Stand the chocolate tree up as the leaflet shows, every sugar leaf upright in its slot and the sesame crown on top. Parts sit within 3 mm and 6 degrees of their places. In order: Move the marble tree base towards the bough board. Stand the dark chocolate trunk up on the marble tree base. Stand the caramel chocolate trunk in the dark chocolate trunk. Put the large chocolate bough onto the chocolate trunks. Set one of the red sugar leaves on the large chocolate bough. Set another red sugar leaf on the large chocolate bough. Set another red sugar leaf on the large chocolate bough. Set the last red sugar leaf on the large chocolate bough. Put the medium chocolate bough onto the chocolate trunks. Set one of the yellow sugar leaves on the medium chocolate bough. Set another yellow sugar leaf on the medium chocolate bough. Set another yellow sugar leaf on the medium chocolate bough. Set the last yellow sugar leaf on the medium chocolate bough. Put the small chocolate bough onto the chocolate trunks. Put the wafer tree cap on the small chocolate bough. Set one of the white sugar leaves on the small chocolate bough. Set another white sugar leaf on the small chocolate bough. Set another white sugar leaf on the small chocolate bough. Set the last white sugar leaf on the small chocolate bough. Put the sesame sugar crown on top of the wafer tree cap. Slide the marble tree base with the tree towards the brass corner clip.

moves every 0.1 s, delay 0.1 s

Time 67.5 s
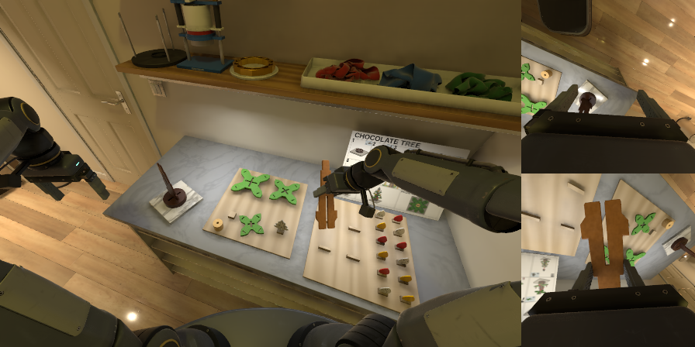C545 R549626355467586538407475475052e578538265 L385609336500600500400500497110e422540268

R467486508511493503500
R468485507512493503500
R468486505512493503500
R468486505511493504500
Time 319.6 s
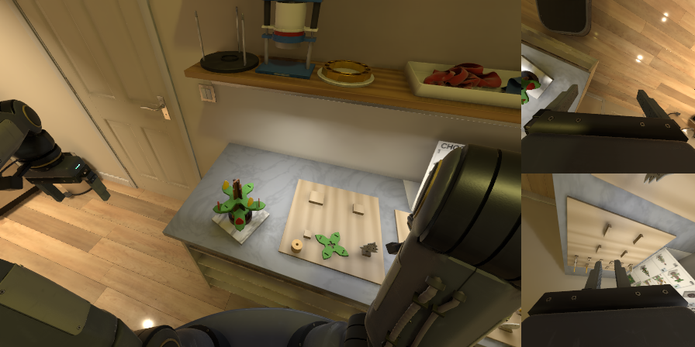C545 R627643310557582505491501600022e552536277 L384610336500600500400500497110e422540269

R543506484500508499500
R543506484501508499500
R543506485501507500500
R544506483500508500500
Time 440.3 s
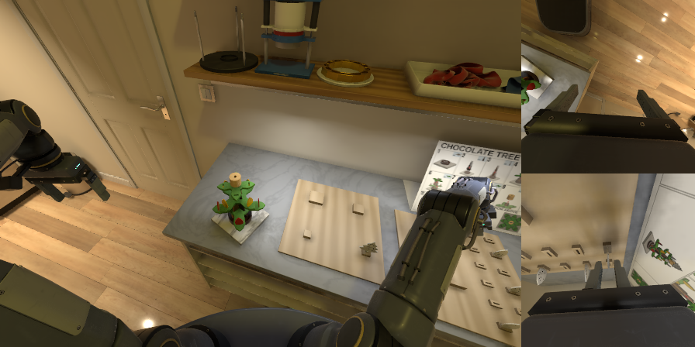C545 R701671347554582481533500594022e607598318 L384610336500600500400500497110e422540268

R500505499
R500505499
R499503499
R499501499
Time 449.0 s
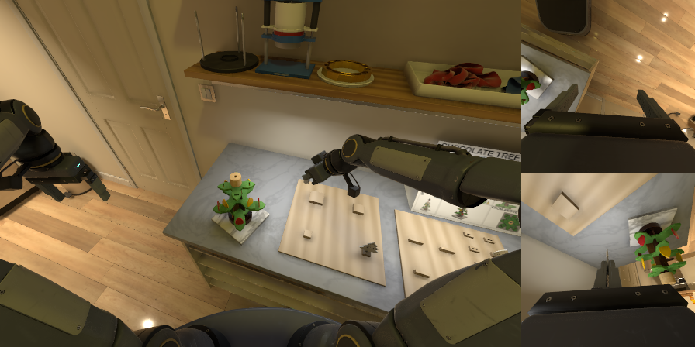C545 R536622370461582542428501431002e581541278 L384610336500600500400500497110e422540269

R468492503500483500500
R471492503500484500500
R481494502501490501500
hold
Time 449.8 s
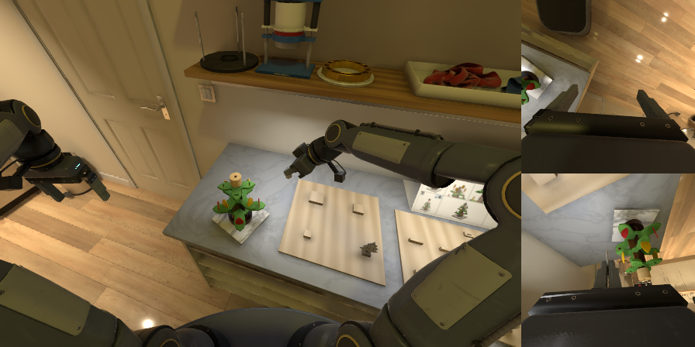C545 R524619372453582533444501417002e580543285 L384610336500600500400500497110e422540269

R487496500500493500500
R474493501500486500500
R467492501500484500500
R466492501500483500500
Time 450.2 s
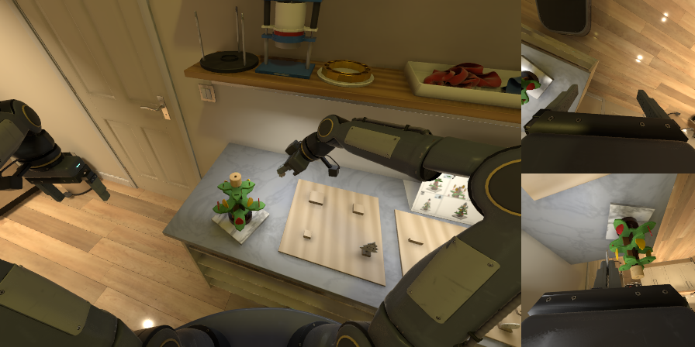C545 R516618372449582526456501410002e579544289 L384610336500600500400500497110e422540269

R467491501501483500500
R467492502501483501500
R465493504500483501500
R463496507500484500500
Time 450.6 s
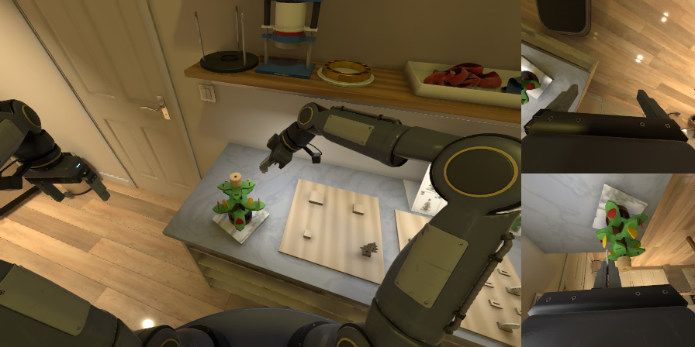C545 R502615373444582513479501402002e575548299 L384610336500600500400500497110e422540268

R458498510500484500500
R457501511500485500500
R464507509500487500500
R474513507501490501500
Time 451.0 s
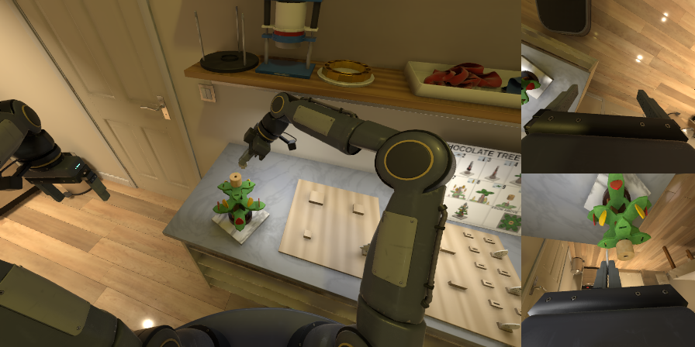C545 R484615378443582499502500400002e564556313 L384610336500600500400500497110e422540268

R486515504
R496513501
R501508498500500500500
hold
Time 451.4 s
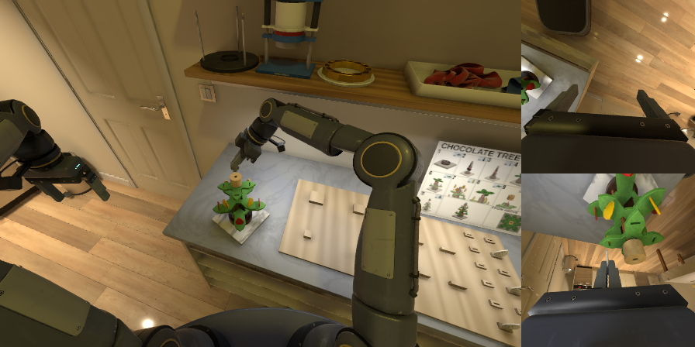C545 R479621379443582496509501400002e559562319 L385610336500600500400500497110e422540268

hold
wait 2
R502499499
R503499499
hold
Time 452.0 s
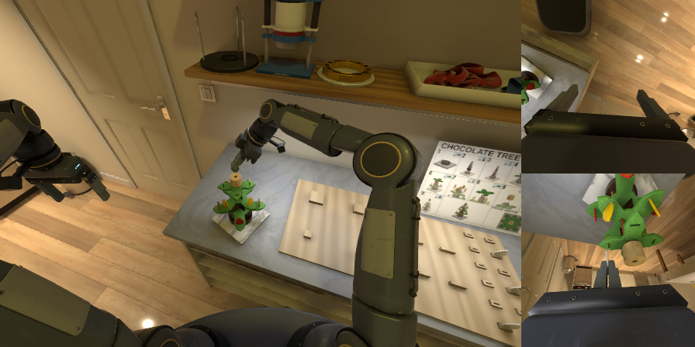C545 R479621379443582495509501400002e559562319 L384610336500600500400500497110e422540268

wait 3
R502500498
R503501497
R503502497
R502503497
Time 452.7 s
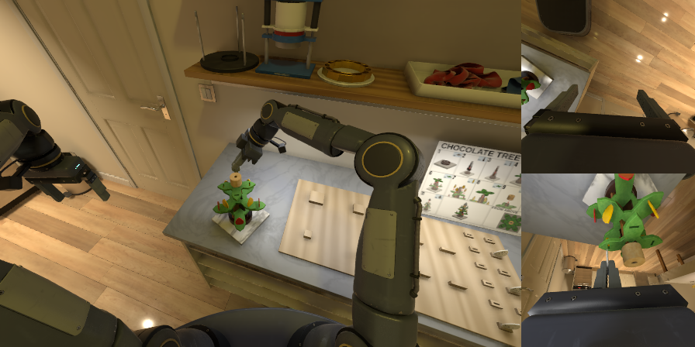C545 R480622379443582495509501400002e560562319 L384610336500600500400500497110e422540268

R502503497
R502502497
hold
R501500498
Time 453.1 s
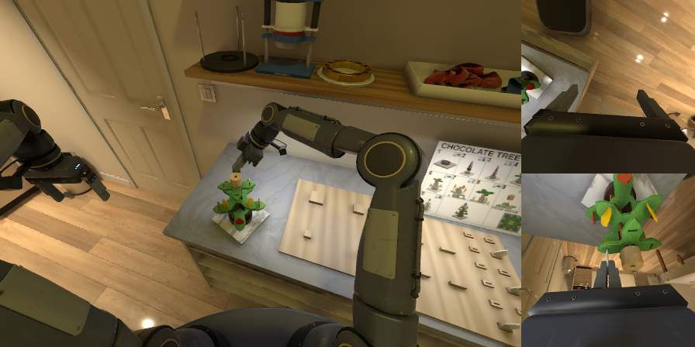C545 R480623378443582495509501400002e561562319 L384610336500600500400500497110e422540268

hold
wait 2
R500499499
R499500499
R498501499
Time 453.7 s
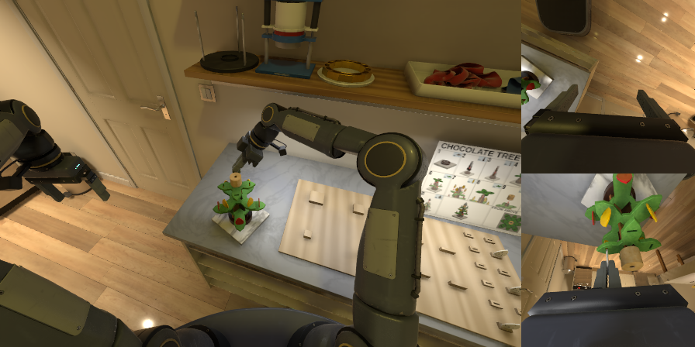C545 R480623378443582495509501400002e560562319 L384610336500600500400500497110e422540268

hold
hold
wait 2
R502500499
hold
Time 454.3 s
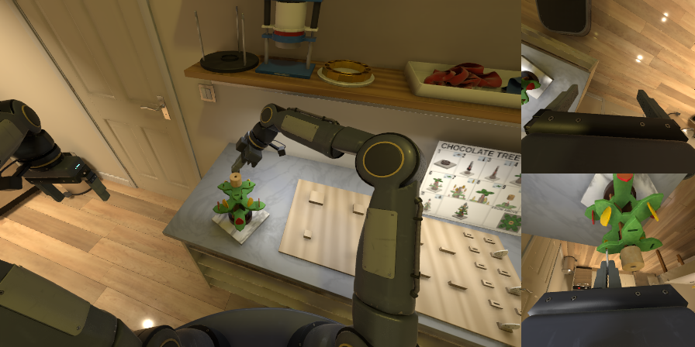C545 R479624378443582495509501400002e560562319 L384610336500600500400500497110e422540268

R502501499
R501502499
hold
R501501499
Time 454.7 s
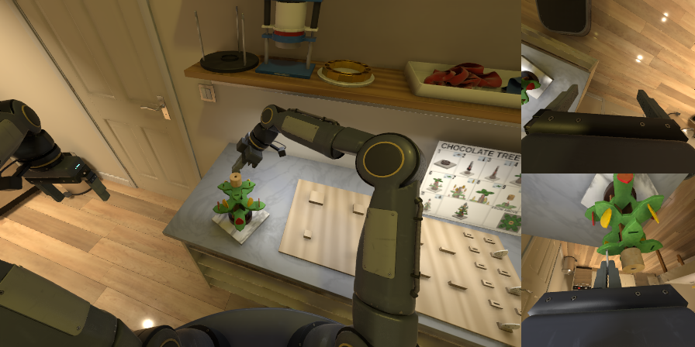C545 R479624378443582495509501400002e560562319 L384610336500600500400500497110e422540268

R501501499
R501502499
hold
R501501499
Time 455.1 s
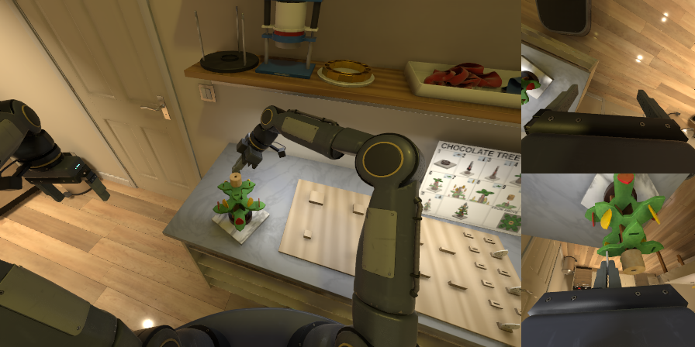C545 R479625378443582495509501400002e560563320 L384610336500600500400500497110e422540268

R501501499
R501501499
R500501499
hold
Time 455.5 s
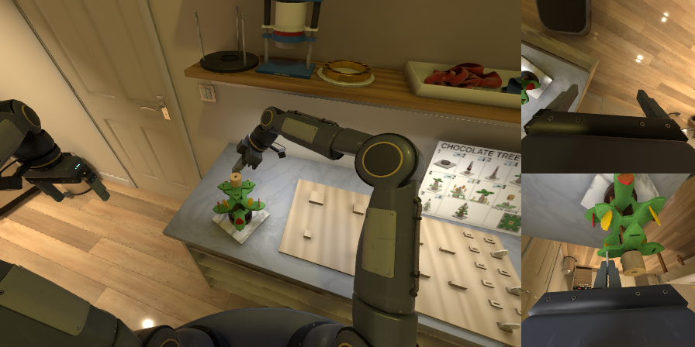C545 R479626378443582495509501400002e560563320 L384610336500600500400500497110e422540268

hold
R501499498
hold
hold
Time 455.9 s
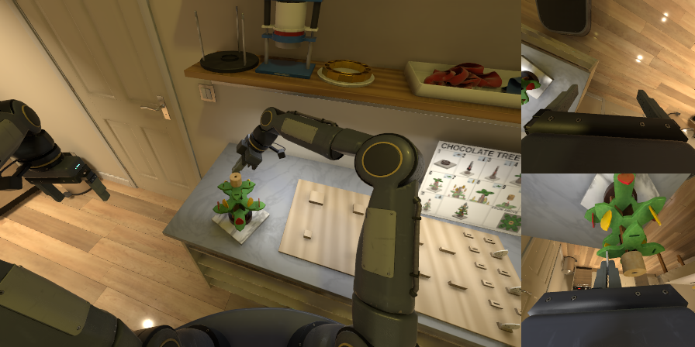C545 R479626378443582495509501400002e560563320 L384610336500600500400500497110e422540268

hold
R501499499500500500514
R501499499500500500508
hold
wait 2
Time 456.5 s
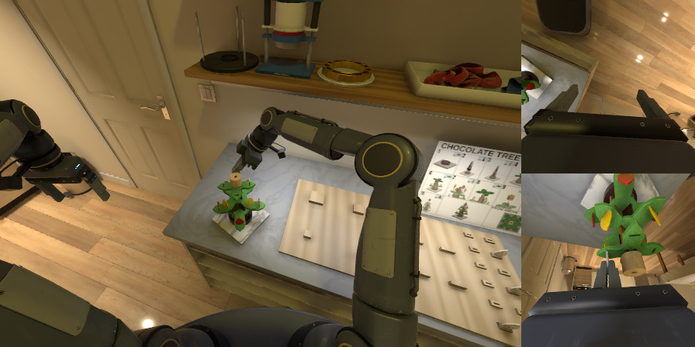C545 R479626378443582495509501400010e560563320 L384610336500600500400500497110e422540268

hold
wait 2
R501497499
R501493499
R501487499
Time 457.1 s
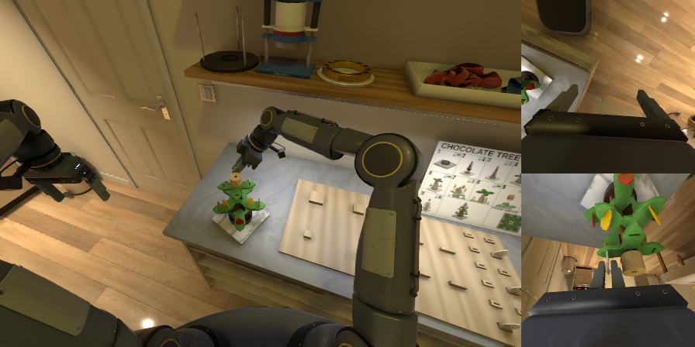C545 R479625378443582495509501400010e560562320 L384610336500600500400500497110e422540268

R501484499
R500483499
R501483498
R504484498
